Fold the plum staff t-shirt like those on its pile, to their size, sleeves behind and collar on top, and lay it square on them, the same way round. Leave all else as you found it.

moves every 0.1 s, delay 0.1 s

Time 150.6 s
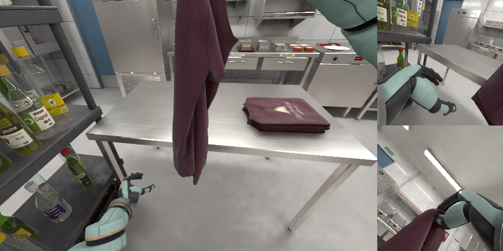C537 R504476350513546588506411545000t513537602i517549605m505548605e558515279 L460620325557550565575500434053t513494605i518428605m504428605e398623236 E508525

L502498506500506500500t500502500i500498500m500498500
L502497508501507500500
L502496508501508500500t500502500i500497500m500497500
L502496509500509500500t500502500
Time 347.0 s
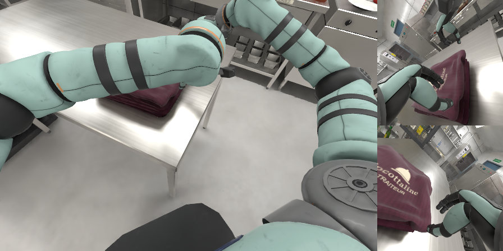C557 R513576378484598515429478567037t512515605i518564605m504564605e592558312 L499577332494598517530518406036t512485604i518436605m504436605e437546277 E476546

hold
R501498496 L492497496
R503497494500501500500 L486496494500501500500
R504496493499502499500 L482495493500502500500
R505495493499502499500 L481494493499503500500
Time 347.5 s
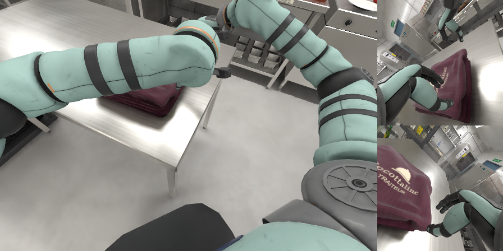C557 R513576377484598515430478568037t512515605i518564605m504564605e593557311 L496577331495598518529518406036t512485604i518436605m504436605e434546277 E476546

R505495494500502499500 L479494493
R505495493500502499500 L478494492499502500500
R506495492499502499500 L477493493499503500500
R506495491499502500500 L475493494499503500500
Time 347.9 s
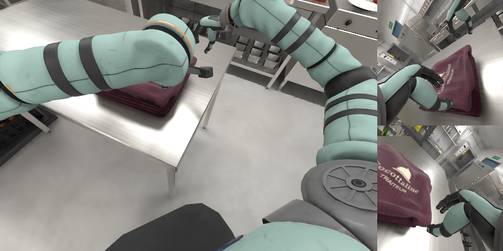C557 R516574374486598515432480570037t512515605i518564605m504564605e596555310 L487575329495598517526517405036t512485604i518436605m504436605e424546275 E476546

R507495491499503500500 L474494493499503500500
R507496491499503499500 L473493492499503500500
R507496490499503499500 L472494493498503500500
R507495490499503499500 L471494493498503500500
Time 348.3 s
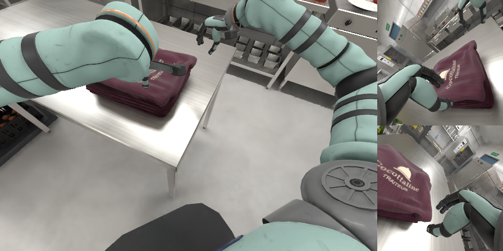C557 R519573371487598514435481573037t512515605i518564605m504564605e599552308 L476572326496599516521516404036t512485604i518436605m504436605e412546270 E476546

R508495490499503499500 L470494493499503500500
R508495490499503499500 L470495493499503500500
R508495490499503499500 L469496493498503500500
R509495489499503499500 L468496494498503500500
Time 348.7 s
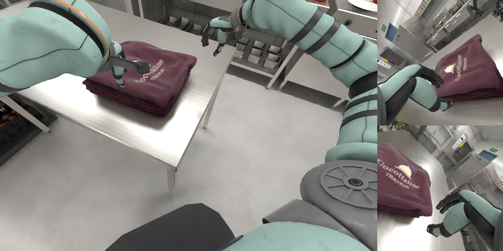C557 R523572367489598513438483577037t512515605i518564605m504564605e603549305 L463571324498599514516514402036t512485604i518436605m504436605e401548263 E476546

R508496489499503499500 L467497495499503500500
R508496489499503499500 L467499494499504500500
R509496489499503499500 L467499495499504500500e481512479
R509497488499504499500 L467497497499503500500e483511480
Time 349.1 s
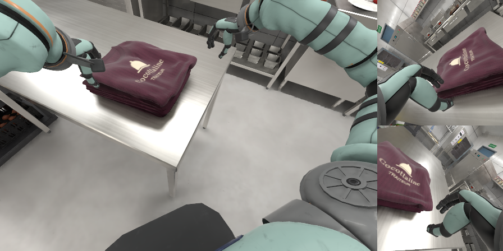C557 R527571363491599512442484580037t512515605i518564605m504564605e607545301 L449570321498599512511512401036t512485604i518436605m504436605e390551254 E476546

R508497489499504499500 L467498497499503500500
R508497489499504499500 L467499497499504500500
R508496489499504499500 L468498498500504500500
R508496490499503500500 L469498498500503500500
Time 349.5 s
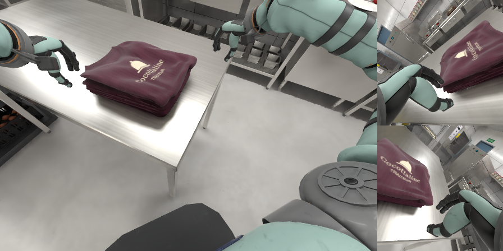C557 R531570358493599512446486583037t512515605i518564605m504564605e610540297 L434570321499599511505511401036t512485604i518436605m504436605e383554245 E476546

R508496489499503500500 L469498498499503501500
R509497489499504499500 L470498498499503501500
R508497490499504499500 L471499498499503500500
R507497490499503499500 L472499498500503500500
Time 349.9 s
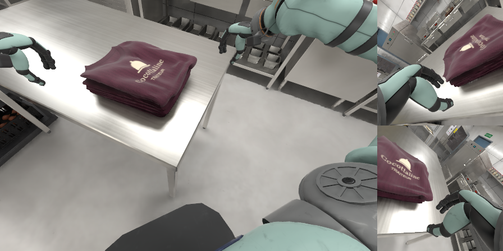C557 R535569354494599511451487586037t512515605i518564605m504564605e613535292 L420570320499600510500510400036t512485604i518436605m504436605e378556237 E476546

R507497490499503500500 L473499499500503500500
R507496491499503500500 L474498499499503500500
R506497491499503499500 L476498499
R506498492499502499500 L478498499500502500500e499505496
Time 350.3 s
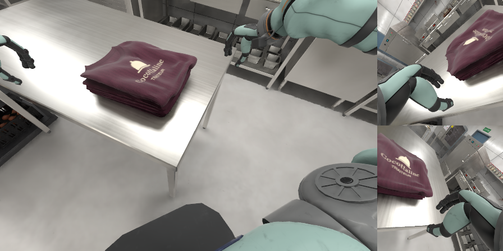C557 R538568351495599510455489589037t512515605i518564605m504564605e615529287 L408570320500600509494509401036t512485604i518436605m504436605e376557232 E476546

R506498493499502500500 L479498500500502500500
R506498493500502500500 L480498500500502500500
R506498493500502500500 L481498500500502501500
R504498494499502500500 L484498500499502501500
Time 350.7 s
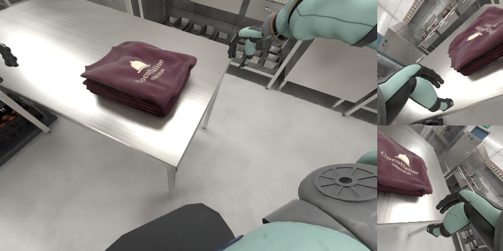C557 R540568348496599509458490590037t512515605i518564605m504564605e615523283 L398569321501600508491508401036t512485604i518436605m504436605e375558230 E476546

R503499496 L491498500
L498499499500500500500
hold
L500498499
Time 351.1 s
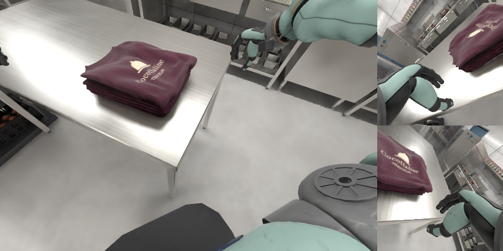C557 R541568347496600509460491591037t512515605i518564605m504564605e615521281 L394569321500600507489507401036t512485604i518436605m504436605e375558230 E476546

L500498499
hold
hold
L501499499
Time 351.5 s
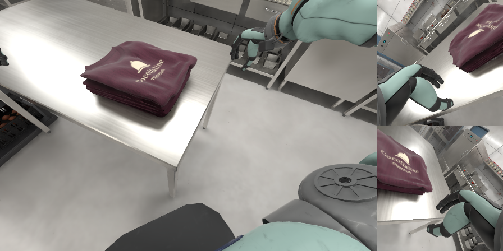C557 R541568347496600508460491591037t512515605i518564605m504564605e615521281 L394569321500600507490507401036t512485604i518436605m504436605e375558230 E476546

hold
hold
hold
hold
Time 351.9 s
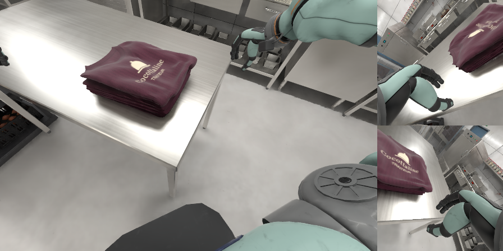C557 R541568347496600508460491591037t512515605i518564605m504564605e615521281 L394569321500600507490507401036t512485604i518436605m504436605e375558230 E476546

done
